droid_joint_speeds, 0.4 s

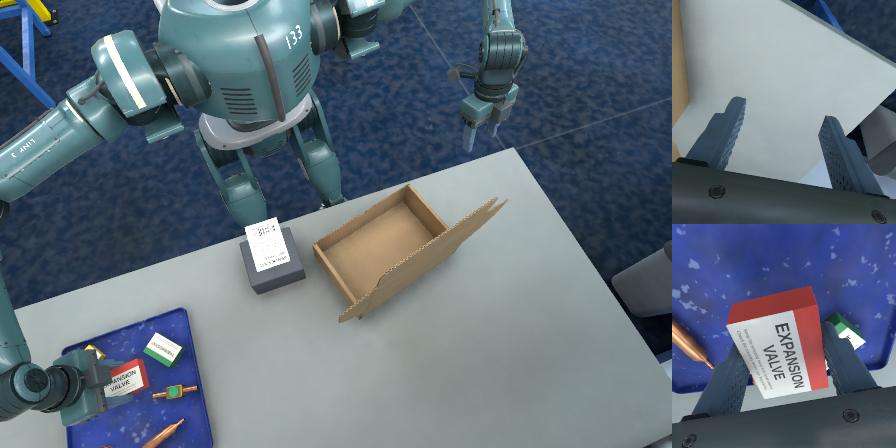R joints 77 78 -89 79 102 -78 -88, 427 -503 83, 1 20 -98, -100 6 0, 55. L joints 89 94 -85 130 85 -84 41, 346 384 179, 20 2 -98, -9 100 1, 60. Torso joints 388. Base. Camera 656 -146 876, -37 19 -91, 48 87 -1

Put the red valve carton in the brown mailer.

[0.22, 0.00, -0.16, 0.94, -0.32, 0.28, 2.06, 0.58, 0.00, 0.00, 0.00, 0.00, 0.00, 0.00, 0.00, 0.45, -0.001, 0.000, 0.000, 0.000]
